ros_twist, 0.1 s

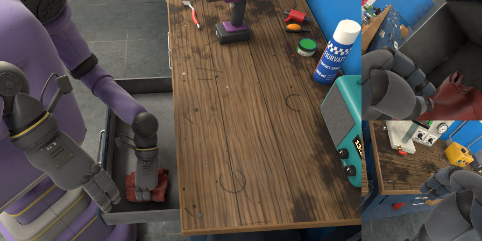R 406 80 1109, 0 0 -100, 100 0 0, 83, tips 17 -11 104, 26 92 107, 7 92 107. L 358 206 754, 13 -12 -98, -69 70 -18, 0, tips 15 -30 105, 26 -43 107, 7 -43 107. Camera 667 19 1585, -39 44 -81, 75 66 -1

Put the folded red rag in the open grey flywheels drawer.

right_twist: {linear: {x: 0.000, y: 0.000, z: 0.000}, angular: {x: 0.00, y: 0.00, z: 0.00}}
right_gripper: {position: 0.083}
right_thumb: {thumb_x: 0.000, thumb_y: 0.000, thumb_z: 0.000}
right_index: {index_x: 0.000, index_y: 0.000, index_z: 0.000}
right_middle: {middle_x: 0.000, middle_y: 0.000, middle_z: 0.000}
left_twist: {linear: {x: 0.001, y: 0.000, z: -0.031}, angular: {x: 0.28, y: 0.31, z: 0.00}}
left_gripper: {position: 0.000}
left_thumb: {thumb_x: 0.000, thumb_y: 0.000, thumb_z: 0.000}
left_index: {index_x: 0.000, index_y: 0.000, index_z: 0.000}
left_middle: {middle_x: 0.000, middle_y: 0.000, middle_z: 0.000}
